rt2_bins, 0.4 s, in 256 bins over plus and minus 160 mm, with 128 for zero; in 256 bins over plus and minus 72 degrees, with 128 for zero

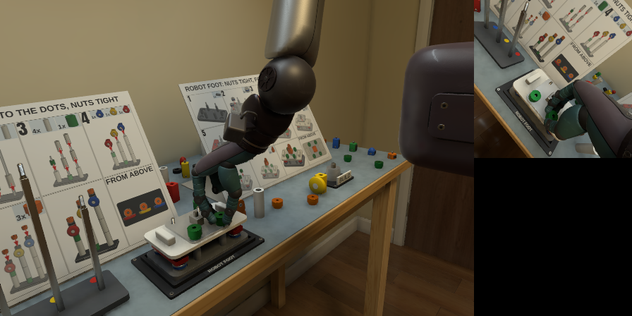R 427 107 75, -2 1 -100, 94 34 -1, 11, tips 15 33 124, 23 55 125, 5 62 126, -10 43 56, -22 42 51. Base. Camera 54 396 329, 71 -63 -31, -68 -73 -6

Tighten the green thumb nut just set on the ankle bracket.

0 128 128 129 127 128 102 254 128 128 128 128 128 128 128 128 128 128 128 128 128 128 128 128 128 128
